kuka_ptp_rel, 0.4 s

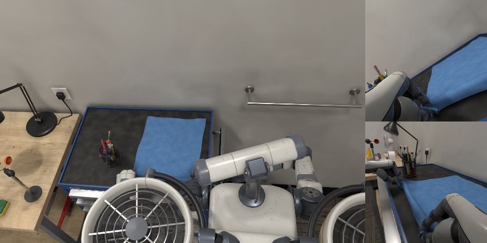R joints 63 10 -99 122 16 -46 97, 218 220 33, -30 57 -77, 71 67 22, 0, tips 7 38 124, 18 48 125, 6 45 62, -10 43 56, -22 42 51. L joints -24 10 83 115 88 -81 -50, 228 466 33, 53 -2 -85, -85 -9 -53, 0, tips 11 -39 124, 18 -50 125, 6 -45 63, -10 -43 56, -22 -42 51. Torso joints 633. Camera -349 86 1239, 59 14 -80, 11 -99 -9

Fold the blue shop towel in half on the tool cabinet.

R: PTP_REL {A1 9.91, A2 0.54, A3 8.63, A4 -0.37, A5 15.54, A6 -5.05, A7 0.39}
L: PTP_REL {A1 3.04, A2 8.90, A3 -5.59, A4 4.73, A5 -6.10, A6 2.31, A7 14.51}
L: GRIP(0.1)
